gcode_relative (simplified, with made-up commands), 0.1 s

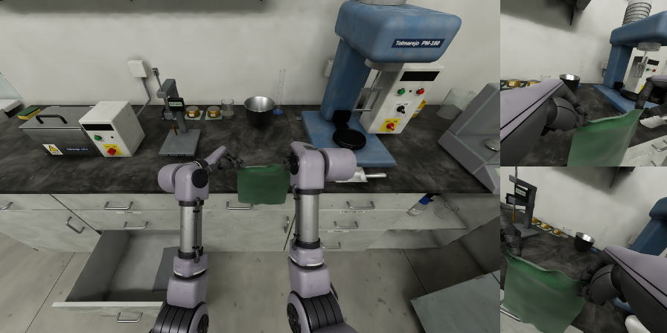R 691 -121 992, 24 25 -94, 97 1 25, 0, tips 13 40 124, 21 50 125, 5 45 124, -12 43 55, -28 40 51. L 691 29 990, 16 -75 -64, -97 0 -24, 0, tips 11 -48 124, 21 -49 125, 5 -55 127, -12 -43 55, -28 -40 51. Base. Head 0 46. Camera 241 0 1449, 70 0 -72, 0 -100 0

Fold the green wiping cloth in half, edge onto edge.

G4 P0
